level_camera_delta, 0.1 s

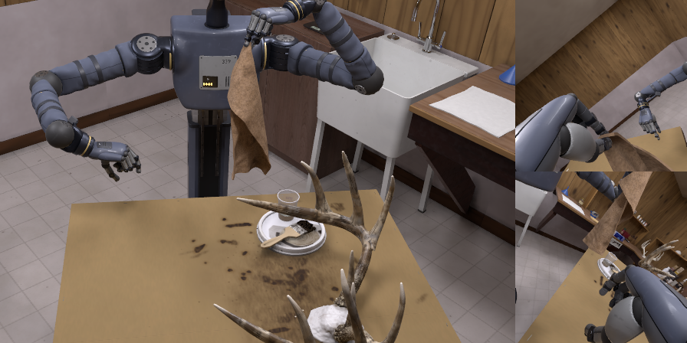R -308 1000 1442, 34 94 7, 92 -35 19, 32, tips 15 15 124, 15 79 125, 6 44 74, -10 40 66, -21 40 60. L 18 647 1587, -48 83 -31, 70 57 44, 0, tips 15 -38 125, 17 -51 126, 6 -45 63, -10 -43 56, -22 -41 51. Camera 2068, 4 56 83, 100 -6 0

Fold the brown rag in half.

R473505499501494497501t500500500i500500500m500500500r500500500l499500499 L453499491500502501500t501480492i504521491m500500500r500501500l501501501
